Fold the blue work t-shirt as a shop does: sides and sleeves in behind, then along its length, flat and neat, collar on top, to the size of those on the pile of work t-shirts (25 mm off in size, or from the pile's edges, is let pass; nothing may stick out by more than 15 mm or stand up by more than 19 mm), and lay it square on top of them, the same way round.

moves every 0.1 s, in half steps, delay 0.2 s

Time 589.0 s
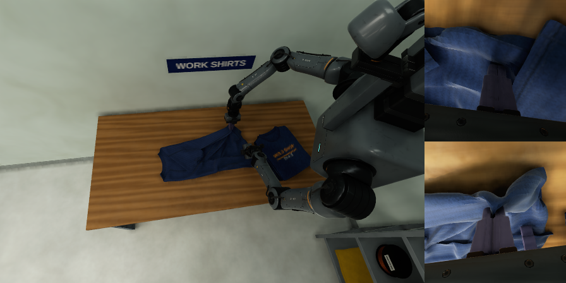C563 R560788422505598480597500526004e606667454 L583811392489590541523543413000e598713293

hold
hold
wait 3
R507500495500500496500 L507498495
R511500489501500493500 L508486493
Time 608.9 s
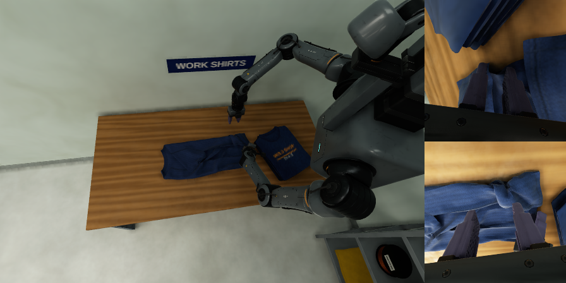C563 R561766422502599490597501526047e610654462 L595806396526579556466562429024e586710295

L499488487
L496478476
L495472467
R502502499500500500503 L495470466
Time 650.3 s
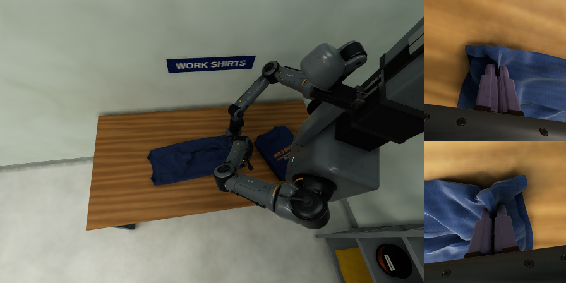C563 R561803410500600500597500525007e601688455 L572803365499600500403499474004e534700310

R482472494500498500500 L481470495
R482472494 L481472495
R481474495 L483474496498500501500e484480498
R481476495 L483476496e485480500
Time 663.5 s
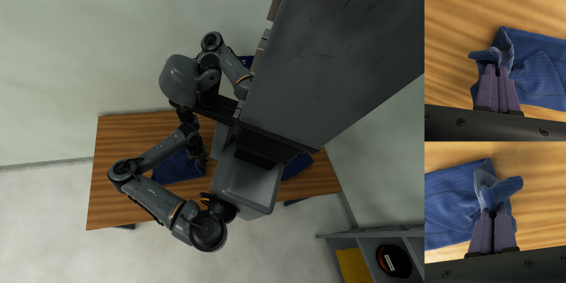C563 R497753395517598504595483524007e518648446 L508752351516599504404517476004e443668301

R509500501 L512500502 B504503500
R507500501 L510500503 B504502500
R508500503 B503501500
L503500501 B502501500
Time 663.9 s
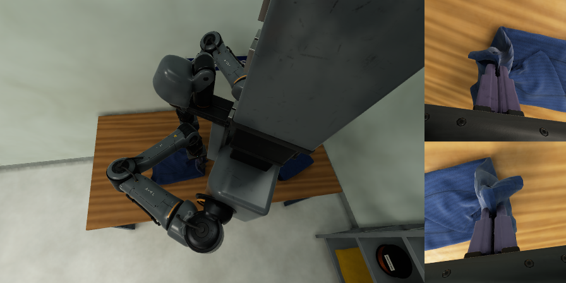C563 R497753395517598504595483524007e517648446 L508752351516599504404517476004e442669303

R503500501
R502500499
hold
hold
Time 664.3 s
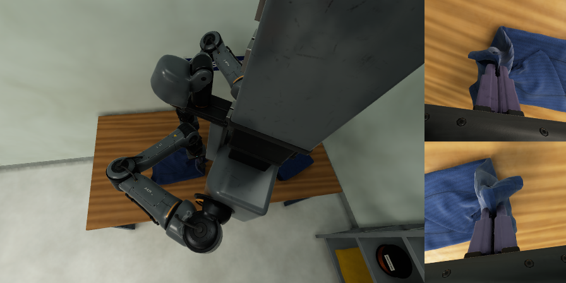C563 R497753395517598504595483524007e517648446 L508752351516599504404517476004e442669303

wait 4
R488502498 L488502498e494486496
R476504495 L476504495501500497500e484482483
R467506492501500497500 L467506492e480494472
R464508491 L466508490501498497500e480502467
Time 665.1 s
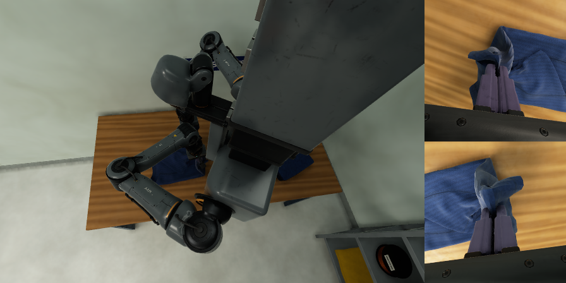C563 R495753395517598504595483524007e515648445 L506753350516599504404517476004e440666301

R461508490501500497500 L464510491501498497500
R459510491501500497500 L459512491500500496500
R459514489501498497500 L457514490500500496500
R457518490500498496500 L457516490502498495500
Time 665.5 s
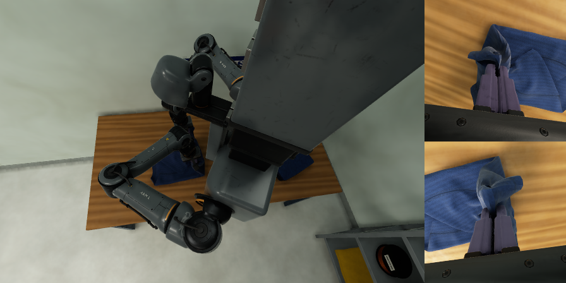C563 R487755392519598505595480524007e508650440 L499755348519598505405519476004e436667294

R454520489500500496500 L457520490502498495500
R454522489502500495500 L454524489502500495500
R457526490502500495500 L457526490502500495500
R457528490502500495500 L457528490500500496500
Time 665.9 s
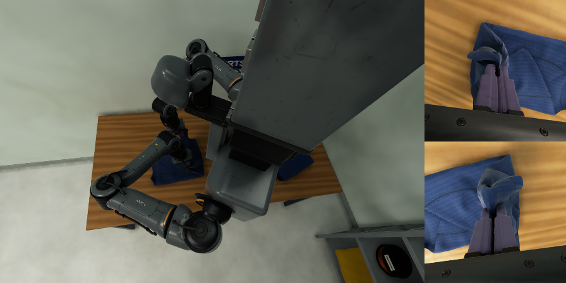C563 R477759390522597506594477525007e499653433 L489759346522597506406523475004e432669284

R459530491502500495500 L459530491502500495500
R462530492 L461530490502500495500
R466532490500500496500 L464532491502500495500
R467532492502500495500 L467532494502500495500e498506484
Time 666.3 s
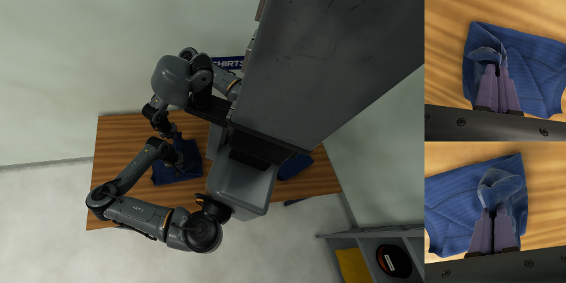C563 R468765388527596507593473524007e491658425 L480765344526596507407527476004e431671277

R469532493502500495500 L469532493500500496500
R472530494 L471532492500500496500
R476530495501500497500 L476532495502500495500
R477530496501500497500 L479528496
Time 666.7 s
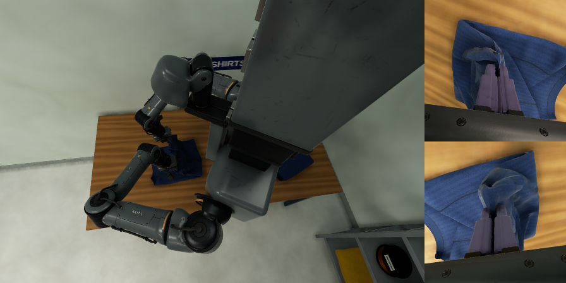C563 R461772386530595508592469524007e485663416 L472772342530595508408531476004e431673274

R481526495501500497500 L479524496501500497500
R485520495501500497500 L484522498
R492512497 L493514499
R498504501
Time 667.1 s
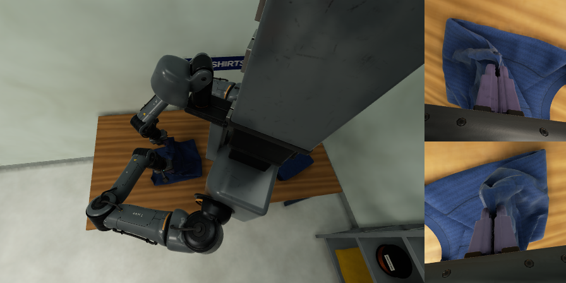C563 R456778385533594509591466524007e482668408 L468778341533594508409534476004e431676272

R499500503
hold
hold
hold
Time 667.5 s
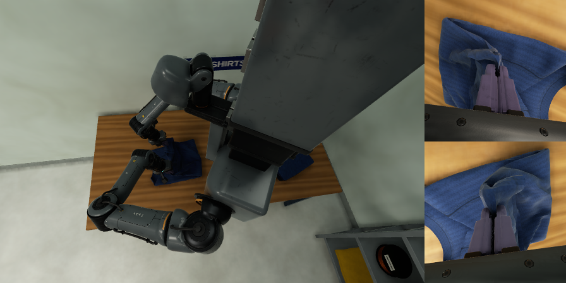C563 R456780385533594509591466524007e482668408 L467780341533594509409534477004e431677272

R496508500 L496506500
R491516499 L491516499
R488522498 L488522496499500498500
R488524498 L486524497
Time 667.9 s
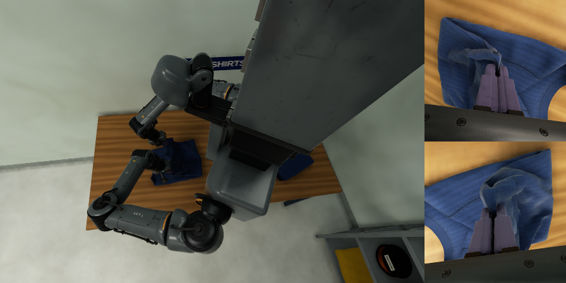C563 R455781385533594509591466524007e482669406 L466781341533594509409534477004e432677272

R488528496 L487526499
R486530497 L488530498502498499500
R488532498 L488532496
R488534498 L488534496
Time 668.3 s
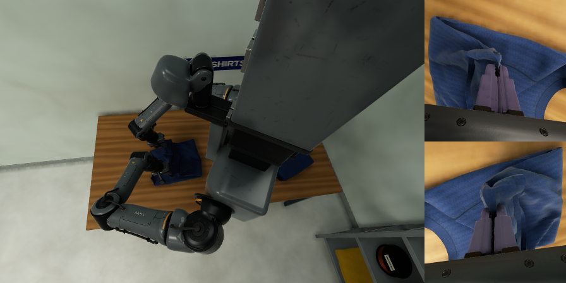C563 R452787384533594509591466524007e480674400 L464787340533594509409535476004e433680273

R488536498 L488534498
R488534498 L490534497e508512514
R490534497 L492534497
R493534499 L493532499
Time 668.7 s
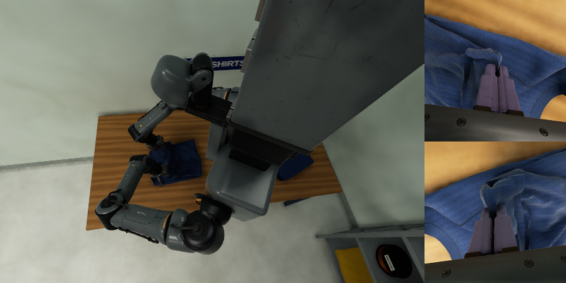C563 R449795384533594509591466524007e480681392 L461795339534594509409535476004e435684274

R495532498 L495532498
R495530498 L496528500
R497526499 L496524500
R497520499 L497520499
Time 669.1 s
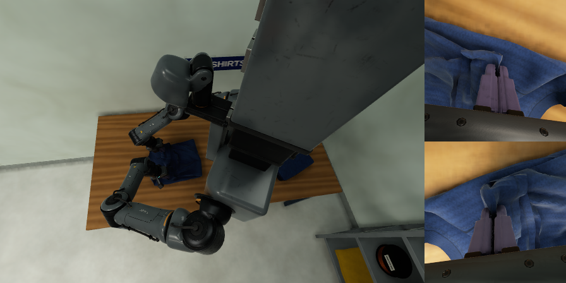C563 R448802383533594509591466524007e481688383 L460802339534594509409535476004e437688276

L498512501
R499504498 L500504500
hold
hold
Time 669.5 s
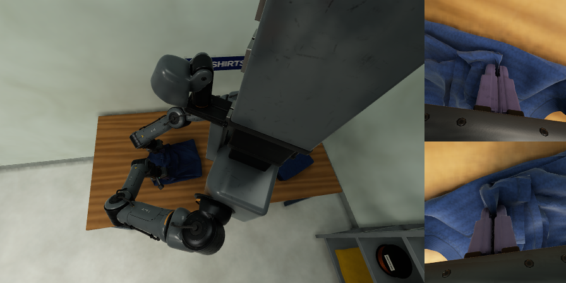C563 R448805383533594509591466524007e482691378 L459805339533594509409535476004e438689277

hold
hold
R501498502500500500504 L500500500498500501515
R503498501500498500513 L502500499498502501516
hold
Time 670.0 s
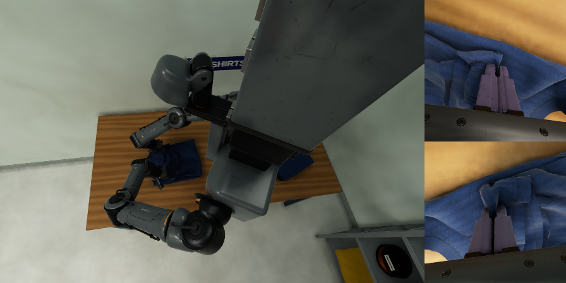C563 R448805383533594509591466524007e482691379 L459805339533594509409534476004e438689277

hold
hold
hold
hold
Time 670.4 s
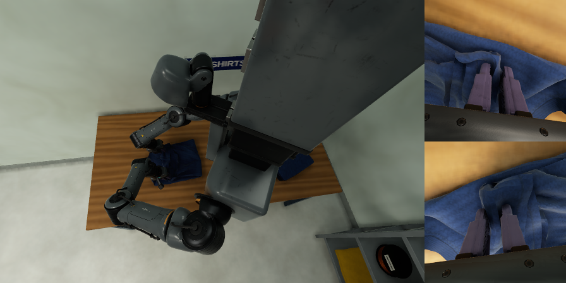C563 R448805383533594509591466524020e482691379 L460805339533594508409534476020e438689278

R500500500499500498506 L500500500500500500506
hold
hold
hold
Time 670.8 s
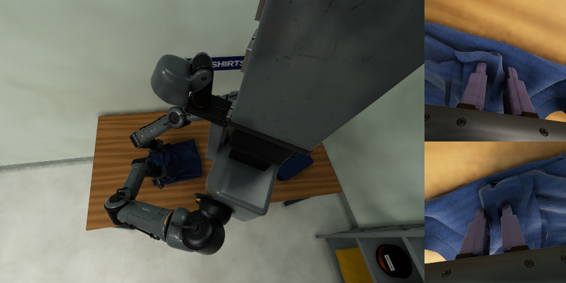C563 R448804383534594509591465525020e482691378 L460805339533594508409534476026e438689278

hold
hold
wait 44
R500498500 L500498500
R501494502499502503500 L498492501499500503500
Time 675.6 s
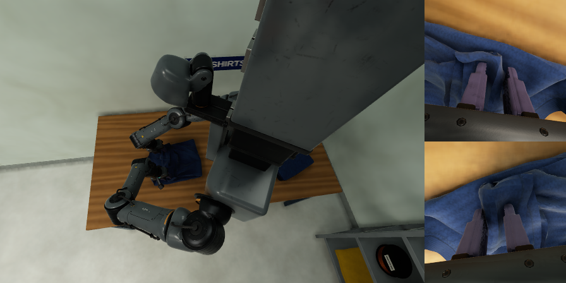C563 R448804383534594509591465525026e482691378 L460805339533594508409534476026e438689278

R498486501499502507500 L496484500498500505504
R494478502499500507500e500474563 L496478502499500507500
R495474498499498507505e502476558 L497476499499500509500
R497476497497500510500e505474560 L497476497497500510500
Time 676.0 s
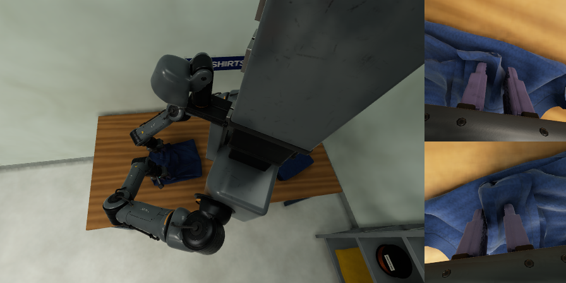C563 R448802384530595508592469524026e482687388 L459801339530595507408531476026e437687277

R497474499496500510500 L497476499497500510500
R501474502496500510500 L502474504497500510500
R502474499496500512508 L504474500496500510504
R509474501496500512500 L507474501496500512500
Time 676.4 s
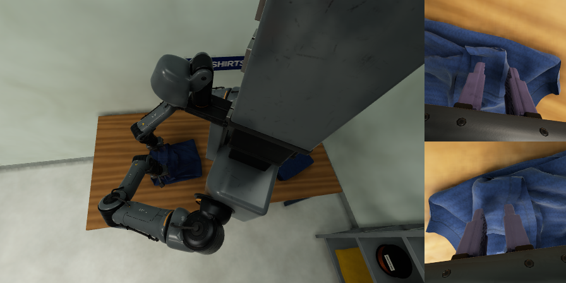C563 R447796383523597506594477525031e483681401 L459796339522597506406523476030e435683276

R512474504496500512505 L512474502496500512505
R515476505496500512500 L517476504496500512500e498484516
R518478506498500512506 L519478505496500512506e500484522
R522480506497502510500 L520480507496500512500e503488523
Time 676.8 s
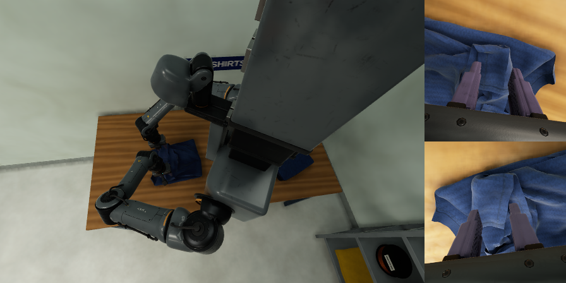C563 R449790384513599504596487526039e488676414 L461790339513599503404514475039e434680279

R523480504496500510504 L522480506496500510504e505492524
R524482505496500510500 L524484505497500510500e505494524
R524486505497500508504 L524486505497500510505
R521490504499500507500 L521488504497500508500
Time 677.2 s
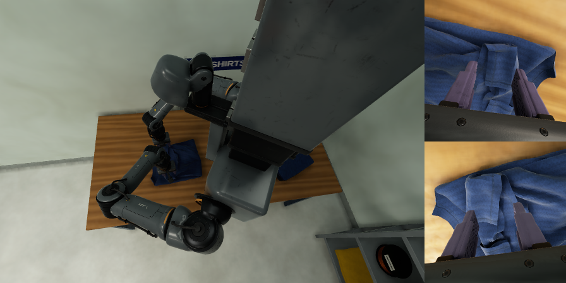C563 R454786385505600501597495526049e495673424 L466786341505600501403505475049e435678284

R517490504499500507500 L518490506499500507500
R510494504
L503498501
hold
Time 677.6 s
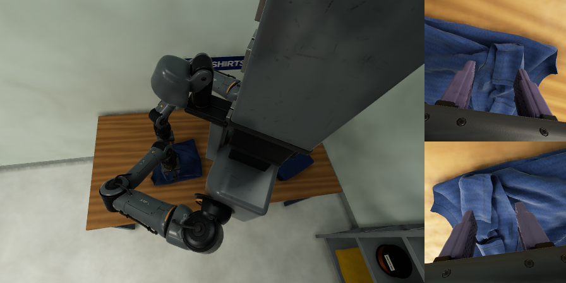C563 R458784386500600500597500526053e499671430 L469784342500600500403500475054e436677288

hold
hold
hold
R501504497497500503507 L501504502501500502506
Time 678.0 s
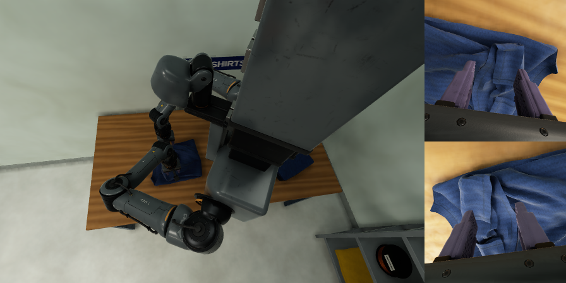C563 R458784386500600500597500526053e499671430 L469784342500600500403500475054e436677288

R505510496495500504515 L504510505502500506514
R509514496496500506500 L506514508501500508500
R507516495495500509523 L504516509502500510522
R506520493492500507500 L502520510502500510500
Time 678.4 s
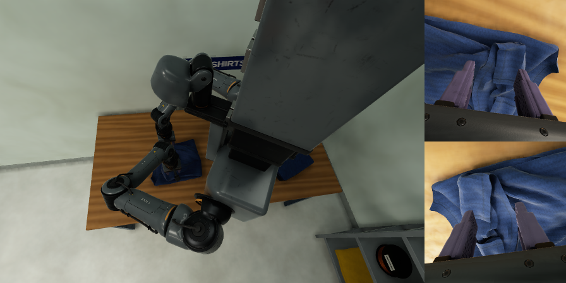C563 R459786385497600498597503526053e501673431 L470786343496600500403496475068e438679289

R504524494490500508519 L502524510502502510506
R502526495491500510500 L499526509503502512500
R503528497491500510503 L499528509503500514504
R502530495491500510500 L500530504503500514500
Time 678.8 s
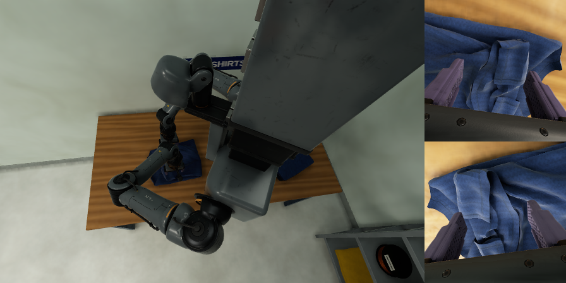C563 R460791384491599492596511525083e506676434 L470791345488599502404489475082e441682293

R500530496493500509500 L500530504503500512500
R500530496495500509500 L496532502502500510500
R498532496494500507500e506516498 L496532502e515512511
R497534499 L497532499502500504500e511512506
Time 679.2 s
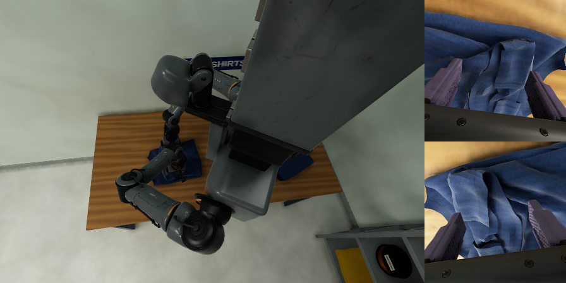C563 R460797383484598486595519525086e510680435 L470798346479598504405481475086e445687296

R493530499 L496530500e510524492
R497528497 L495528498e508528484
R497524499 L497524497e507522486
R498514501 L498514501e503512492
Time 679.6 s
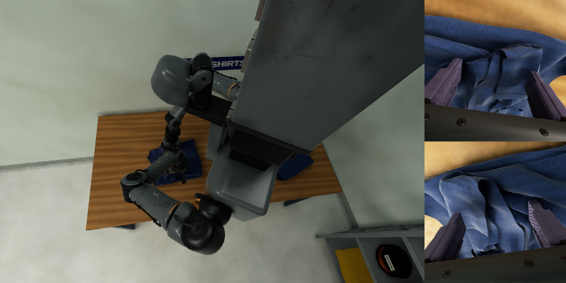C563 R459804382483597484595520524086e509684432 L469804346478597504405479475086e448691296

hold
R500500500
hold
hold
hold
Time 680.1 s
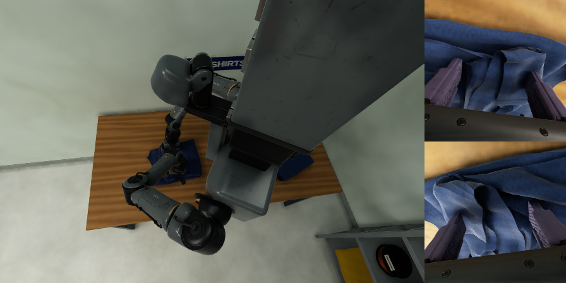C563 R459806382483597485595521524086e509685431 L469806346478597505405479475086e448693295

hold
R496496500501498502500 L495496498
R491494499 L490494497500502500500
R486494497 L488494496
R483496496 L486498497
R482498494 L483500496
R481500495 L480500493
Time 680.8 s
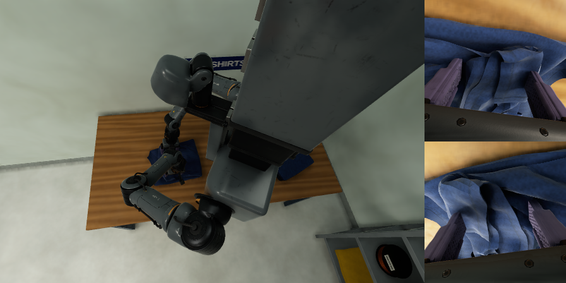C563 R457805382482597485594521525086e507685431 L467805345478597505405479476086e446692293

R478500494 L477498492
R475500493 L475500493
R474500494 L474500495
R474500494 L474500494
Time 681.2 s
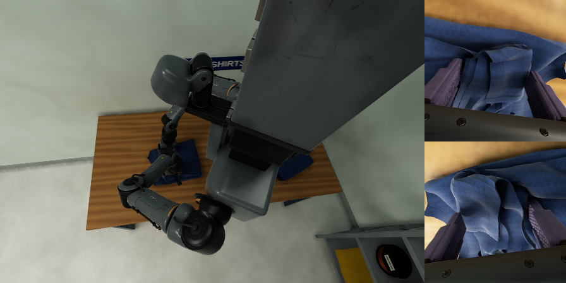C563 R453805381482597485594521525086e505685428 L462805344478597505405479476086e444690291

R475498493 L474498494
R475498493 L475500493
R474500495 L476500495
R476500495 L476500495
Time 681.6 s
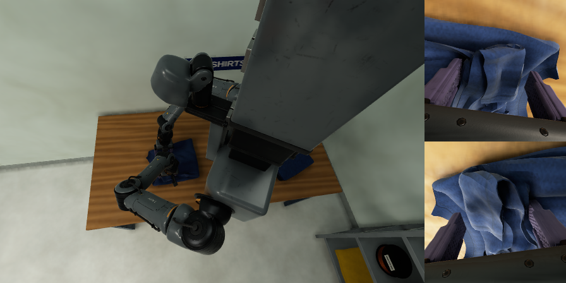C563 R447805379482597485594521525086e501686425 L457805343478597505405479476086e442689289

R477500492 L476498495
R478500494 L478498494e493490499
R479498496 L481500495
R481498497 L483500496
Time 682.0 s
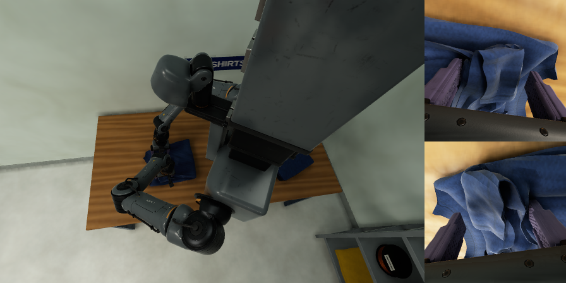C563 R442805378482597485594521525086e499687421 L452805341478597505405480476086e441687287

R485500495 L483500496
R488500496 L485500495
R493500499 L492500497
L497500499
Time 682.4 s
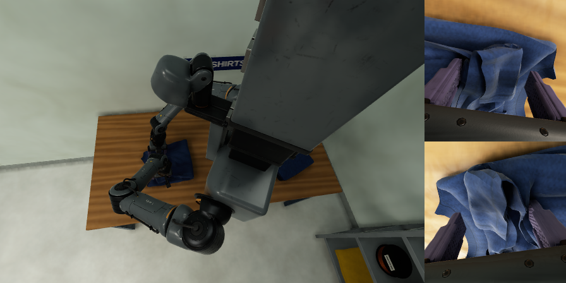C563 R438805377482597485594521525086e497687419 L448805340478597505405480476086e440686286

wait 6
R498500501
hold
R497500499 L497498499
R493498499 L493498499
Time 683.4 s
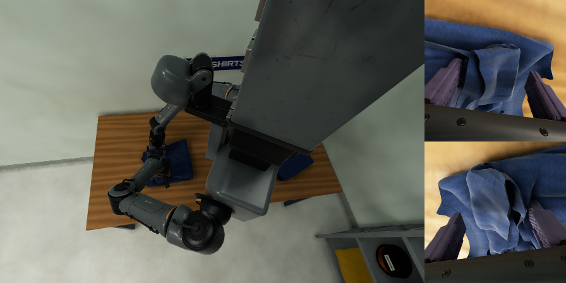C563 R438805377482597485594521525086e497687418 L447805340478597505405479476086e440686286

R488496498 L488496498
R486494497 L486494497
R485494495500502500500 L486494497498498501500
R485494495 L485494495
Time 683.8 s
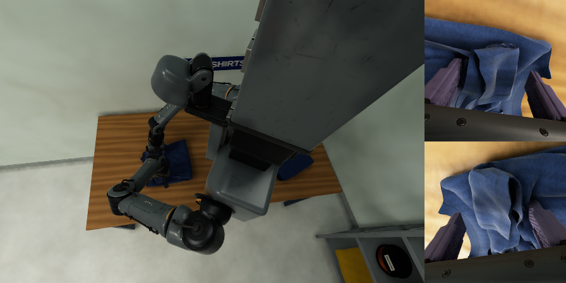C563 R436804377482597485594521525086e495687417 L445804340478597505405479476086e439685285

R483492496 L483494496
R481492495 L481492495
R481494495 L481492495
R481494495 L481494495
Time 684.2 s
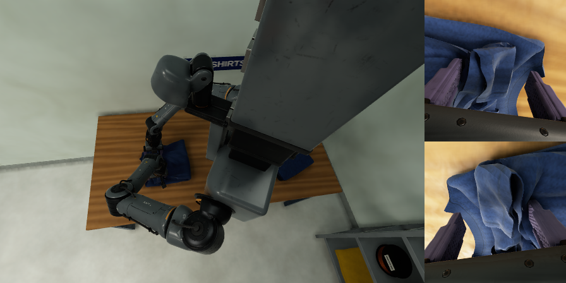C563 R432802376482597485595521524086e494686415 L442802339477597504405479475086e438684284

R481494495 L481494497
R481494495 L481494495
R481494497 L481494495
R483494496 L483496496
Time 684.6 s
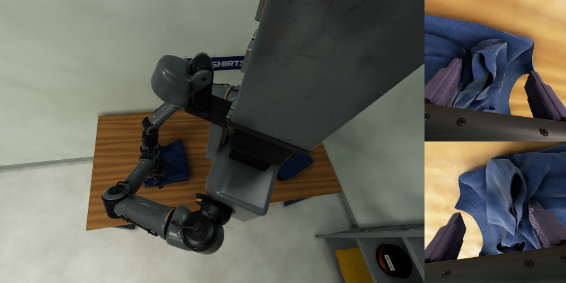C563 R428801374482597485595521524086e491686412 L438801338477597504405479475086e436683282

R485496495 L483496496e495490498
R485498495 L485496495e495488498
R486498497 L486496497
R488496496 L488498496
